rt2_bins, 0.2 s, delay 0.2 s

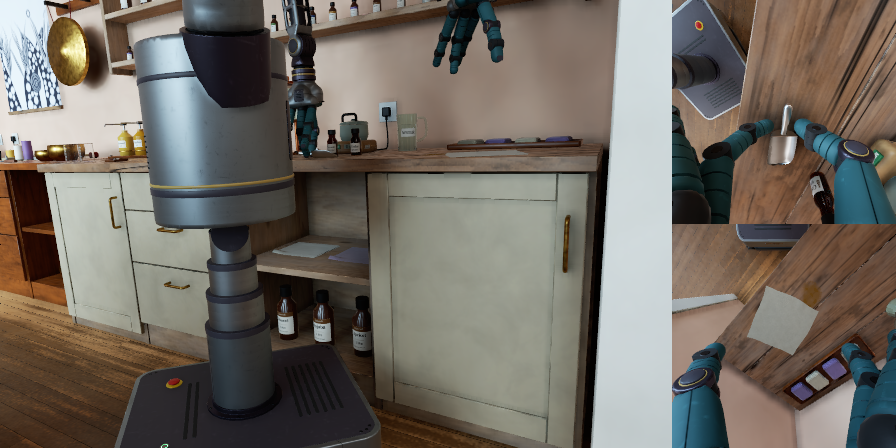R 749 81 1176, 0 0 -100, 0 100 0, 202, tips 0 -119 232, 37 164 207, 0 116 235, -37 164 207. L 313 447 932, 0 0 -100, 48 88 0, 35, tips 0 33 232, 37 -165 206, 0 -30 234, -37 -164 207. Camera -14 -1203 992, 24 95 -20, 97 -25 -5

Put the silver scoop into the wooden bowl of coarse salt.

0 128 128 128 128 128 128 0 128 128 128 128 128 128 128 128 128 128 128 128 129 128 127 128 128 128 210 128 128 128 128 128 128 128 128 128 128 128 128
